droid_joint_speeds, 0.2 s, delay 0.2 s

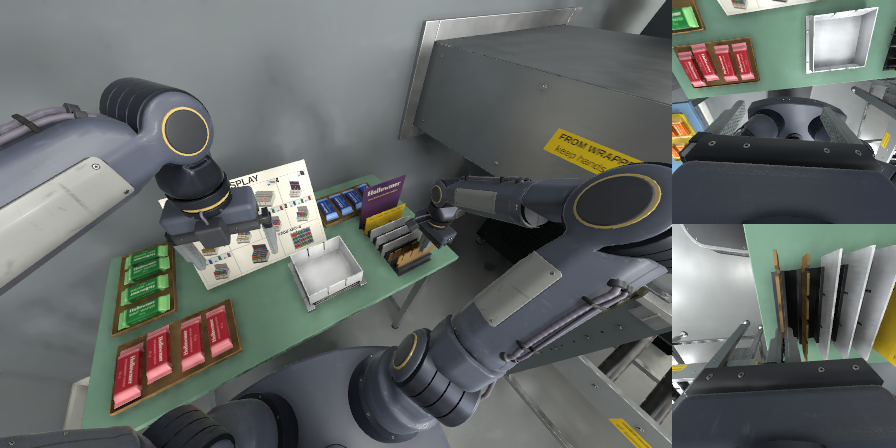R joints 48 13 26 109 -30 54 -108, 366 -396 958, 0 1 -100, 98 20 1, 2. L joints -37 5 8 92 -15 97 45, 300 81 1212, 0 0 -100, 0 -100 0, 110. Torso joints 522. Base. Camera 47 -22 1533, 64 -18 -75, -27 -96 0

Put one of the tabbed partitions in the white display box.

[-0.33, -0.19, 0.09, 0.09, 0.08, 0.19, 1.01, 1.00, 0.00, 0.00, 0.00, 0.00, 0.00, 0.00, 0.00, 0.00, 0.000, 0.000, 0.000, 0.00]
